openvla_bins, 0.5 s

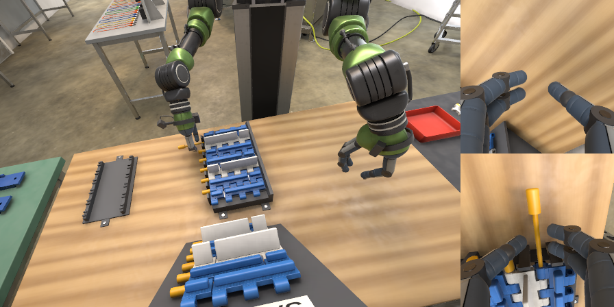R -128 -36 742, 11 57 82, -17 -80 57, 23, tips 0 -21 146, 12 20 147, -12 19 146. L 313 39 521, 3 59 80, 76 50 -40, 25, tips 0 22 145, 12 -20 146, -12 -21 147. Base. Camera 576, -10 -63 -77

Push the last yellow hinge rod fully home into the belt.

71 141 126 128 126 128 47 128 128 128 128 128 128 128 128 128 128 128 128 128 128 128 51 128 128 128 128 128 128 128 128 128 128 128 128
